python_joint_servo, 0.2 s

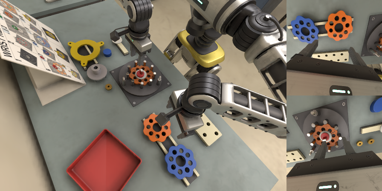R joints 99 12 -95 105 -83 85 -95, 351 22 108, 0 0 -100, 12 -99 0, 50. L joints 81 78 -74 121 -88 97 -149, 353 327 116, 0 0 -100, -21 -98 0, 99. Torso joints 365. Base. Camera 547 384 566, -27 -37 -89, -89 45 8
right.servo_j([1.721, 0.212, -1.660, 1.832, -1.442, 1.481, -1.656])
right.gripper.move(0.050)
left.servo_j([1.411, 1.354, -1.299, 2.118, -1.539, 1.692, -2.597])
left.gripper.move(0.099)
torso.move(0.365)
base.move(0.000, 0.000, 0.000)

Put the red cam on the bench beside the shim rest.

right.servo_j([1.725, 0.120, -1.665, 1.760, -1.434, 1.469, -1.639])
left.servo_j([1.553, 1.327, -1.458, 2.130, -1.525, 1.658, -2.576])
torso.move(0.366)
